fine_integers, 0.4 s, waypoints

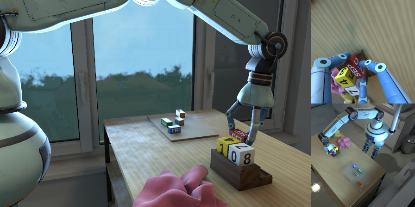R 599 -136 85, -14 3 -99, 47 -88 -9, 41, tips 0 -42 146, -2 -1 143, -36 20 147. Base. Camera 98 -677 352, 37 90 -24, 93 -38 0
59903,-13560,8508,-29799,-7554,2033,4100,0,-4222,14622,-159,-117,14259,-3602,2021,14671,0,0,0

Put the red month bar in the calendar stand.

59787,-16082,5445,-29729,-7145,2596,2611,0,-2736,14250,-216,-200,14216,-2101,283,14145,-21,2,0
